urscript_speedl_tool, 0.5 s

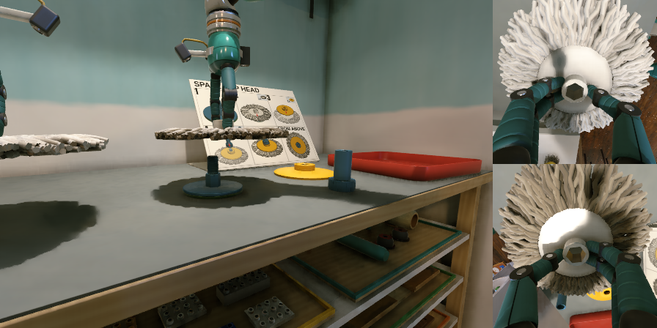R -39 -15 443, 0 100 0, -26 0 97, 28, tips 0 -23 145, 12 24 147, -12 21 146. L -280 -4 244, 0 100 0, 55 0 -83, 29, tips 0 24 145, 12 -23 147, -12 -20 146. Base. Camera 112, 0 14 99, 100 0 0

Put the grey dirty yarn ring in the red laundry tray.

speedl(in_tool([0.000, 0.000, 0.000, 0.00, 0.00, 0.00]), a=5) # right
rq_move(228) # right
set_thumb([0.000, 0.000, 0.000]) # right
set_index([0.000, 0.000, 0.000]) # right
set_middle([0.000, 0.000, 0.000]) # right
speedl(in_tool([0.000, 0.000, 0.000, 0.00, 0.00, 0.00]), a=5) # left
rq_move(227) # left
set_thumb([0.000, 0.000, 0.000]) # left
set_index([0.000, 0.000, 0.000]) # left
set_middle([0.000, 0.000, 0.000]) # left
set_base([0.000, -0.142, 0.000])
